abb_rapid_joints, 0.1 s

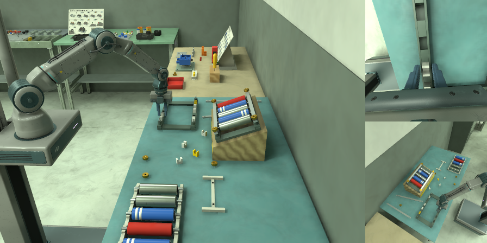R joints -40 59 2 74 -2 47 -47, 533 413 890, 0 0 -100, 100 -1 0, 25. Torso joints 613. Base. Camera 782 -1127 1637, -8 89 -46, 100 8 -3
MoveAbsJ [-40.0,59.3,1.9,73.9,-2.1,46.8,-47.1], vmax, fine, tool0;
g_MoveTo 25.5;
Set_torso [613.2];
Set_base [0.0,0.0,0.0];

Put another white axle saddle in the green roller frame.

MoveAbsJ [-40.0,59.0,1.9,73.9,-2.1,47.1,-47.1], vmax, fine, tool0;
